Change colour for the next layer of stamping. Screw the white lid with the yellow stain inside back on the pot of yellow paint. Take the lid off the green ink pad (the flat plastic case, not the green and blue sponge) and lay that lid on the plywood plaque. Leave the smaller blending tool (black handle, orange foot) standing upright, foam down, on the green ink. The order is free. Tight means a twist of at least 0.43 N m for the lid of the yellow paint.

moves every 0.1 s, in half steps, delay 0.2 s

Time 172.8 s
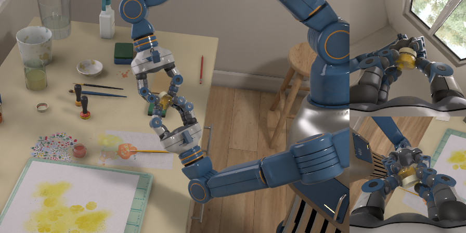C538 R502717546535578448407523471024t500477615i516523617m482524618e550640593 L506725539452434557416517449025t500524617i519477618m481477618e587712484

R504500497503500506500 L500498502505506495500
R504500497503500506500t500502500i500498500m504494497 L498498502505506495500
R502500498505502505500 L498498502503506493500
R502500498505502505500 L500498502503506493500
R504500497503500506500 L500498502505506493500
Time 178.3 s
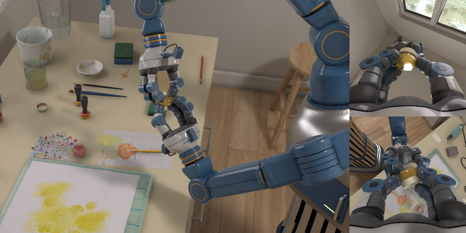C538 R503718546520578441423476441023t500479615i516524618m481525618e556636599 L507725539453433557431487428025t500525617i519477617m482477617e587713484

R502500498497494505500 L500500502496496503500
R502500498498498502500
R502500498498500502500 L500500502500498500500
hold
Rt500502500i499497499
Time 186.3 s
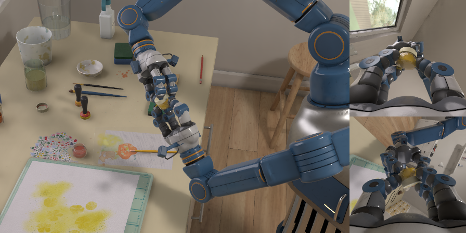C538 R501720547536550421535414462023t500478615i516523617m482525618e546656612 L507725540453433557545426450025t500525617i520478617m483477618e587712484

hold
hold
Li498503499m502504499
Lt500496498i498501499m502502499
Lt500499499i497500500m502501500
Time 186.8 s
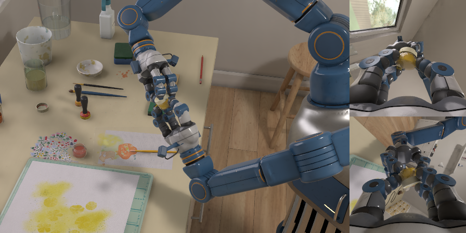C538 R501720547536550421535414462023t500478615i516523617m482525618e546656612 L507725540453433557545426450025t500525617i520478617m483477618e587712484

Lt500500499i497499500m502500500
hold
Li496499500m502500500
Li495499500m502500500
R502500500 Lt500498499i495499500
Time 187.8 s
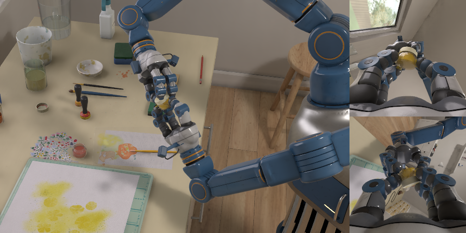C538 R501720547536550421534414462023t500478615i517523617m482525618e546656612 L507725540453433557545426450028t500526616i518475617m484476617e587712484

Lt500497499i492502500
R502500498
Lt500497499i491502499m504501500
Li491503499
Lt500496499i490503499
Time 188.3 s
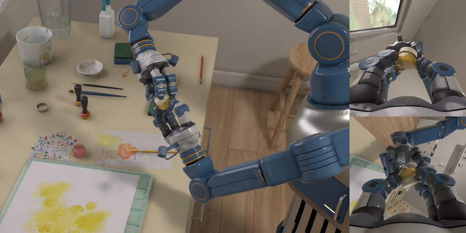C538 R501720547536550421534414461023t500478615i517522617m483525618e546656612 L507725540453433557545426450028t500526616i518475618m484476617e587712484

hold
Lm505501500
Li489503498
Li489504498
Lt500496498
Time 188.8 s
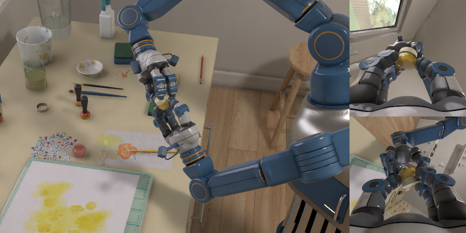C538 R501720547536550421534414461023t500478615i517522617m482525618e546656612 L507725540453433557545426450028t500525616i517475618m484476617e587712484

Li488504497
Lm506501499
hold
Li488505497
hold
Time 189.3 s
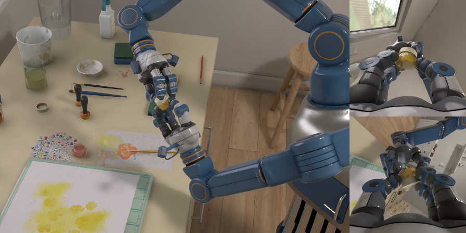C538 R501720547536550422534414461023t500478615i517522617m482525618e546656612 L507725540453433557545426450028t500525616i517475618m484476617e587712484

Li487505497
Lm507502500
hold
Lt500495498i487506497
hold
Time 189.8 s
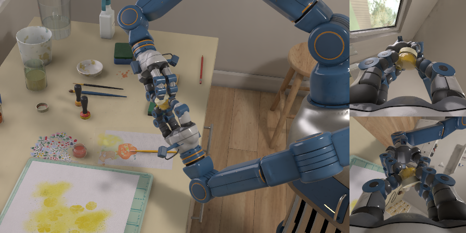C538 R501720547536550422534414461023t500478615i517522617m482525618e546656612 L507725540453433557545426450028t500526616i516475617m484476617e587712484

hold
Li486506497
Lm508502499
hold
hold
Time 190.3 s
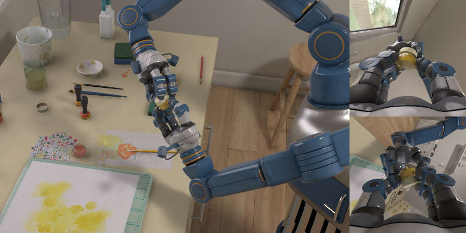C538 R501720547536550422534414461023t500478615i517522617m482525619e546656612 L507725540453433557545426450027t500526616i516476617m484476618e587712484

Li486507497
Lt500494498
Lm509502499
Li485507496
hold
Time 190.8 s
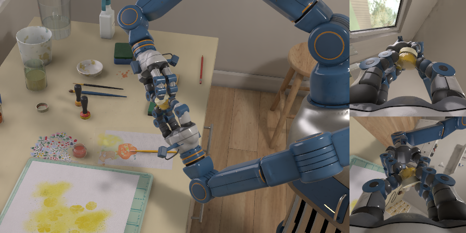C538 R501720547536550422534414461023t500478615i517522617m482525619e546656612 L507725540453433557545426450027t500526616i516476618m484476617e587712484

hold
hold
Lt500493497
Li485506495
hold
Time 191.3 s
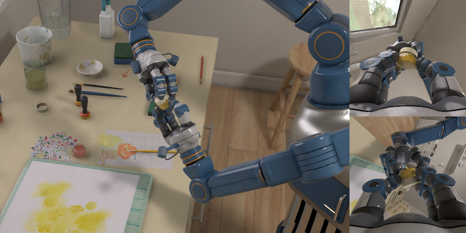C538 R501720547536550422534414461023t500478615i517522617m482525619e546656612 L507725540452433557545426450027t500526616i516476618m485476617e587712484

hold
hold
Lt500492497
hold
hold
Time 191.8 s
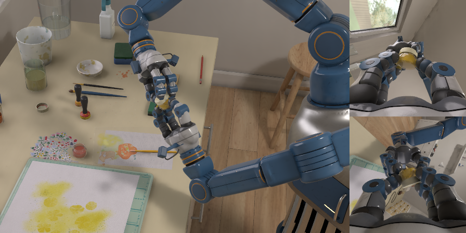C538 R501720547536550422534414461023t500478615i517522617m482525619e546656612 L507725540453433557545426450027t500526616i515476617m485476618e587712484

Li486507496
hold
hold
Li486507495
Lt500492496
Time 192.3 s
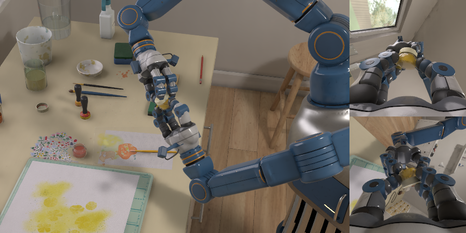C538 R501720547536550422534414461023t500478615i517522617m482525619e546656612 L507725540453433557545426450027t500525616i515476617m485476618e587712484

Li486508495
hold
Lm507503498
hold
hold
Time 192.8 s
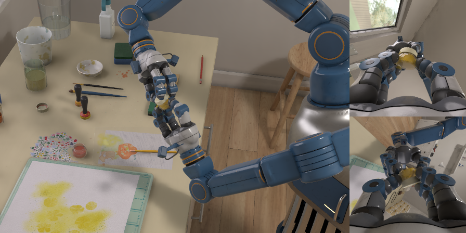C538 R501720547536550422534415461023t500478615i517522617m483525619e546656612 L507725540453433557545426450027t500525616i515476617m485476618e587712484

hold
Lm507504499
hold
Lt500492497i487508496
hold
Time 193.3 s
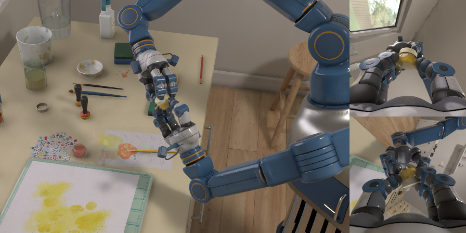C538 R501720547536550422534414461023t500478615i517522617m483525619e546656612 L507725540452433557545426450027t500525616i515476617m485476617e587712484

Li487509496
hold
hold
Li488508495
hold
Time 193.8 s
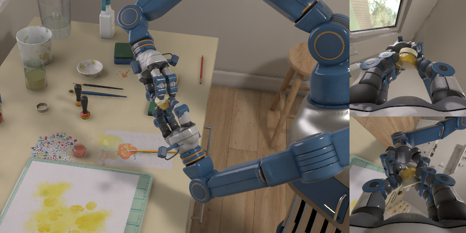C538 R501720547537550422534414461023t500478615i517522617m483525619e546656612 L507725540452433557545426450027t500525616i515476618m485476617e587712484

hold
Lm507504499
Li489508495
hold
Lm506504498
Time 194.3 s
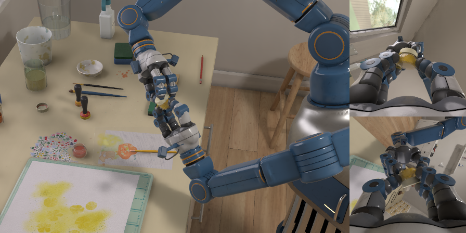C538 R501720547537550422534414461023t500478615i517522617m483525619e546656612 L507725540453433557545426450027t500525616i514477617m485476618e587712484

hold
hold
hold
hold
Li490507496
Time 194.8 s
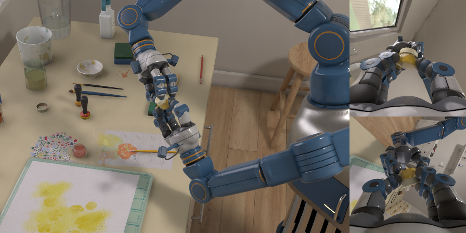C538 R501720547537550422534414461023t500478615i517522617m483525619e546656612 L507725540453433557545426450026t500525616i514477617m485476617e587712484

hold
hold
Lm505505498
hold
hold
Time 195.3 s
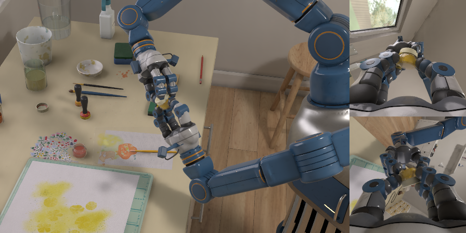C538 R501720547537550422534414461023t500478615i517522617m483525619e546656612 L507725540453433557545426450026t500525616i514477617m485476617e587712484

hold
Li491507497
Lt500491497
hold
hold
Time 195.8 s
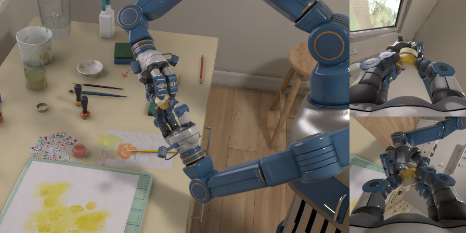C538 R501720547537550422534414461023t500478615i517522617m483525619e546656612 L507725540453433557545426450026t500525616i514477617m485476617e587712484

hold
Lt500492496i491507497
hold
Li492507497m504505498
hold
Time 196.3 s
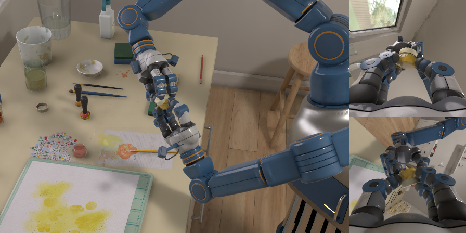C538 R501720547536550422534414461023t500478615i517522617m483525619e546656612 L507725540453433557545426450026t500525616i514476617m485476618e587712484

hold
hold
hold
hold
hold
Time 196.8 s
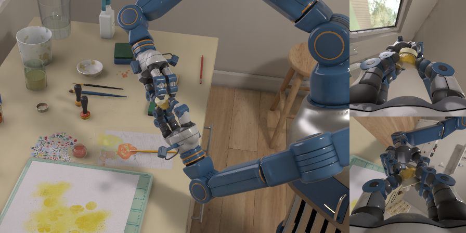C538 R501720547536550422534414461023t500478615i517522617m483525619e546656612 L507725540452433557545426450026t500525616i514476617m485476618e587712484

hold
Li493506497
Lm504506498
hold
Lt500493496m503506498
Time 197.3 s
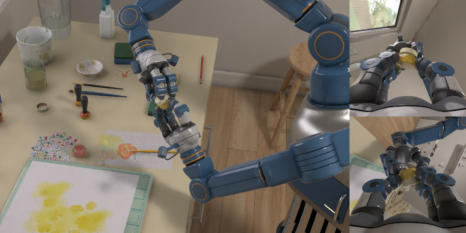C538 R501720547536550422534415461023t500478615i517522617m483525619e546656612 L507725540452433557545426450026t500525616i515476617m485476618e587712484

hold
hold
hold
hold
Li494506497
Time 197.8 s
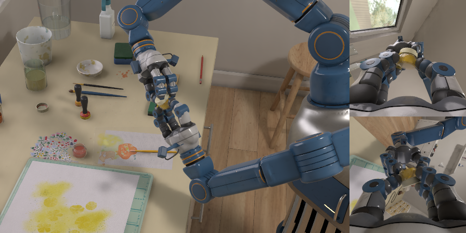C538 R501720547536550422534414461023t500478615i517522617m483525619e546656612 L507725540452433557545426450026t500525615i515477617m485476618e587712484

hold
hold
Lt500492497
hold
hold
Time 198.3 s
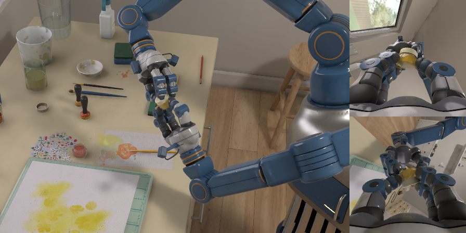C538 R501720547536550422534415461023t500478615i518522617m483525619e546656612 L507725540452433557545426450026t500525615i515477617m485476617e587712484

Li494505497
Li494505498
Lt500492497m502505497
hold
hold
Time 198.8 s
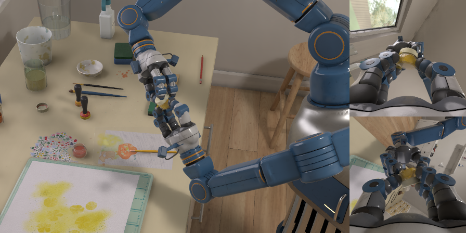C538 R501720547537550422534414461023t500478615i517522617m483525619e546656612 L507725540453433557545426450026t500525616i515477617m485476618e587712484

hold
Lt500492498i495505498m502506498
hold
hold
Lt500493497
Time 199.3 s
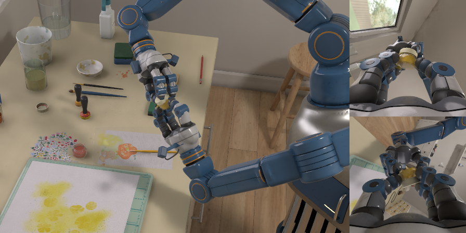C538 R501720547536550422534414461023t500478615i518522617m483525619e546656612 L507725540452433557545426450026t500525616i515476617m485476617e587712484

hold
R502500498 Lm502507498
hold
hold
hold
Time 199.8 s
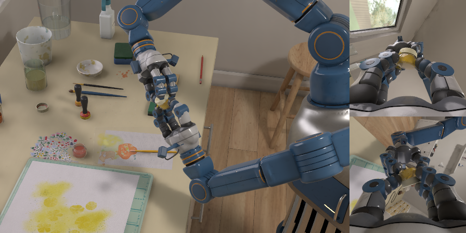C538 R501720547536550422534414461023t500478615i518522617m483525619e546656612 L507725540453433557545426450026t500524616i515476617m485476617e587712484

hold
Li496506498
Lt500494496
hold
Lm501507497
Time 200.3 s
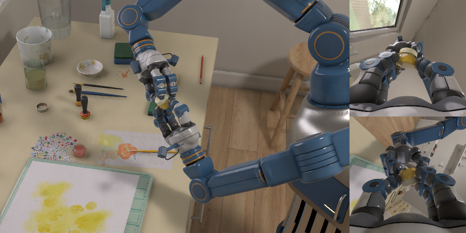C538 R501720547536550422534414461023t500478615i518522617m483525619e546656612 L507725540453433557545426450026t500525616i515476617m485476618e587712484

hold
hold
Lt500493497
hold
Li496504499
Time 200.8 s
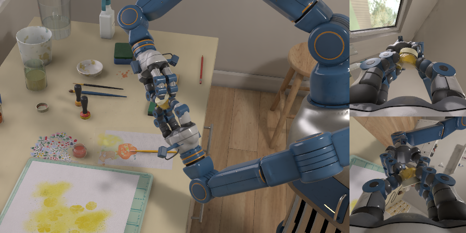C538 R501720547536550422534414461023t500478615i518522617m483525619e546656612 L507725540452433557545426450026t500525615i515477617m485477617e587712484

Lt500493498
hold
hold
hold
Lt500492497
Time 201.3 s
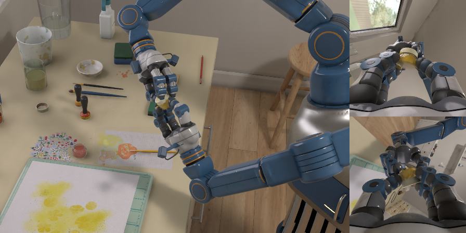C538 R501720547536550422534414461023t500478615i518522617m483525619e546656612 L507725540452433557545426450026t500526616i515477617m485477617e587712484

Li496503498m501506497
hold
Li497503498
hold
hold
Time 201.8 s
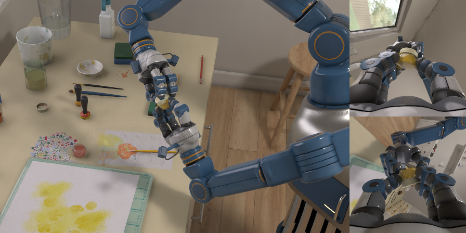C538 R501720547536550422534414461023t500478615i518522617m483525619e546656612 L507725540453433557545426450026t500525616i515477617m485476617e587712484

Li497504499
hold
hold
hold
hold
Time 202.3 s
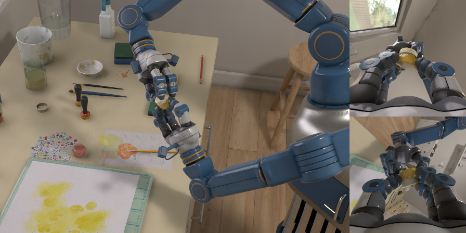C538 R501720547536550422534414461023t500478615i518522617m483525619e546656612 L507725540453433557545426450026t500525616i515476617m485476617e587712484

hold
Lm501507498
hold
hold
hold
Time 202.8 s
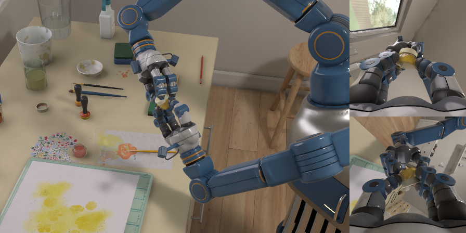C538 R501720547536550422534414461023t500478615i518522617m483525619e546656612 L507725540453433557545426450026t500525616i515476617m485476617e587712484

hold
Lt500493497m500507497
hold
hold
hold
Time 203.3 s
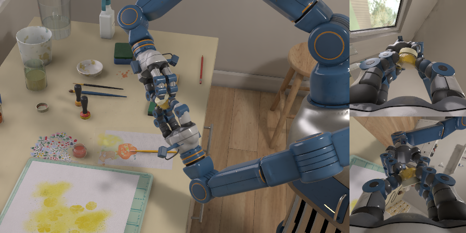C538 R501720547536550422534414461023t500478615i518522617m483525619e546656612 L507725540453433557545426450026t500525616i515476617m485476618e587712484

hold
Li497503499
hold
hold
hold
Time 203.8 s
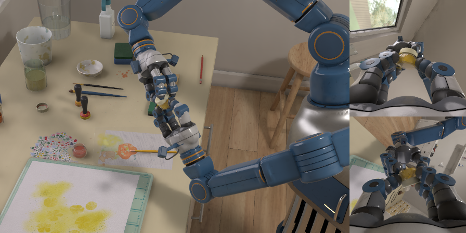C538 R501720547536550422534414461023t500478615i518522617m483525619e546656612 L507725540453433557545426450026t500525616i515476617m485476618e587712484

hold
Lt500494497
hold
hold
Lt500494498
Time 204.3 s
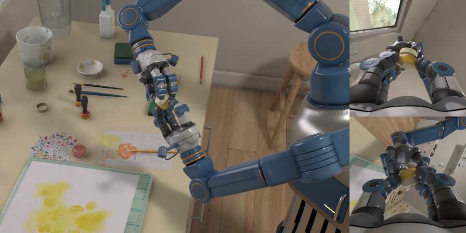C538 R501720547536550422534414461023t500478615i518522617m483525619e546656612 L507725540453433557545426450026t500525616i515476617m485476618e587712484

hold
Li498503500
hold
hold
Li498503499
